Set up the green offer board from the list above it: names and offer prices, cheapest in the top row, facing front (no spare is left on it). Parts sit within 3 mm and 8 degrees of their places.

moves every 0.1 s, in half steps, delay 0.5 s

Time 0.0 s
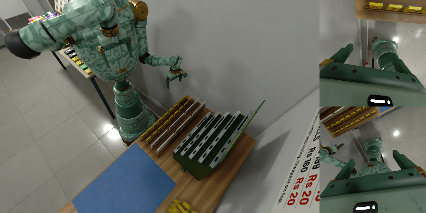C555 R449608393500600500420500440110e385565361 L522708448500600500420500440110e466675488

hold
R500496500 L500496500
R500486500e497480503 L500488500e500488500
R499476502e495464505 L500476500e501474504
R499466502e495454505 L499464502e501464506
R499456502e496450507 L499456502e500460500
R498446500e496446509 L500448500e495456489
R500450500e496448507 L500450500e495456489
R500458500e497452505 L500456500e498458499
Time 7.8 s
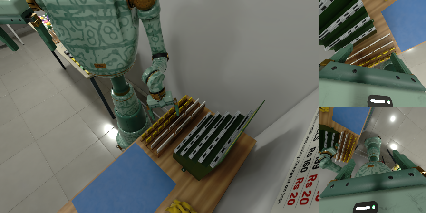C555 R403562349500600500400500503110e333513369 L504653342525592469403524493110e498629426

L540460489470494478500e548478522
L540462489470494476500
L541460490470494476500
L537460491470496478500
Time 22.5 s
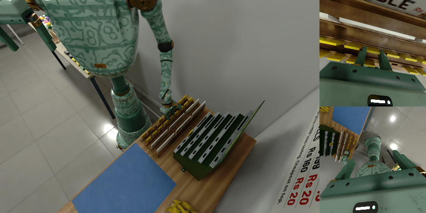C555 R403562349500600500400500503110e333513369 L513721381517597483431500428035e505624448

L519412450
L525424431
L531442415
L533458404
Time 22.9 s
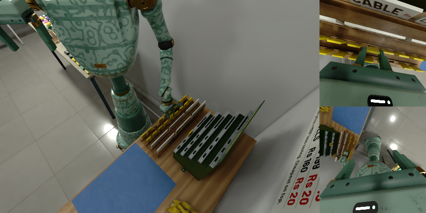C555 R403562349500600500400500503110e333513369 L513713380517597483431500428035e505623451

L534468398
L536480397
L536490399
L533502410
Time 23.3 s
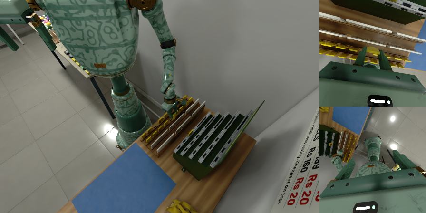C555 R403562349500600500400500503110e333513369 L517695368517597483431500428035e509622449

L525514431
L515518459
L507518486
L502514500
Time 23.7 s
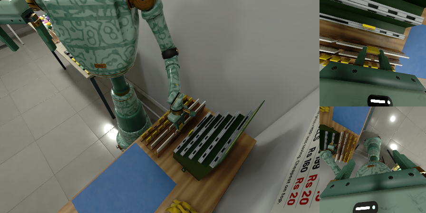C555 R403562349500600500400500503110e333513369 L525690345517597484431500428035e511625428

L499508504
L500504502
hold
hold
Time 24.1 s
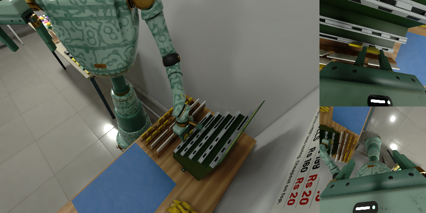C555 R403562349500600500400500503110e333513369 L530693332517597484431500428035e511623412

hold
hold
hold
hold
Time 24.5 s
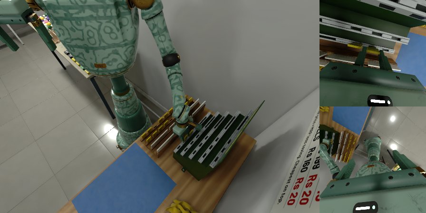C555 R403562349500600500400500503110e333513369 L530694332517597483431500428035e511623411

L499502502
L499506502
L500508502
L500510500
L500510500
L500510500
L500510500
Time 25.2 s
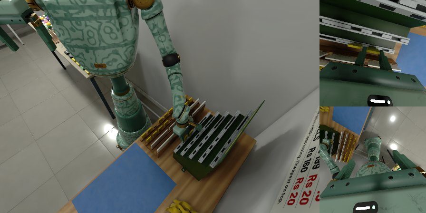C555 R403562349500600500400500503110e333513369 L530695332517597483431500428035e511623411

L498510500
L499506502
L500502500
hold
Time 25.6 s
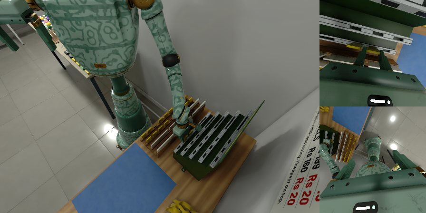C555 R403562349500600500400500503110e333513369 L530697332517597483431500428035e511623410

hold
hold
L500500502500500500514
L500500502500500500508
